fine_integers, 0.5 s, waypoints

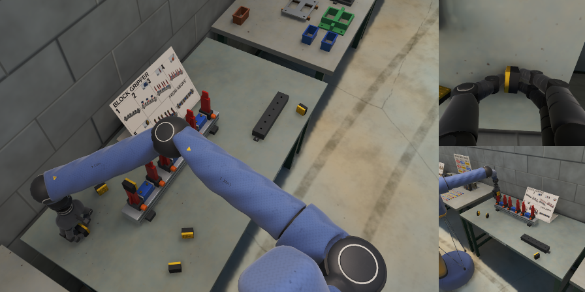R 870 135 36, 0 0 -100, -28 96 0, 22, tips 0 -23 177, 15 22 178, -15 21 179. Base. Camera 107 147 1379, 41 -40 -82, -70 -71 0
86983,13543,3631,4459,-31059,25,2238,0,-2313,17663,1517,2234,17820,-1517,2115,17860,0,0,0

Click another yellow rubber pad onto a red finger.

86959,13489,7616,4725,-31007,13,422,0,405,16391,1517,34,16920,-1517,-185,16860,0,2,1
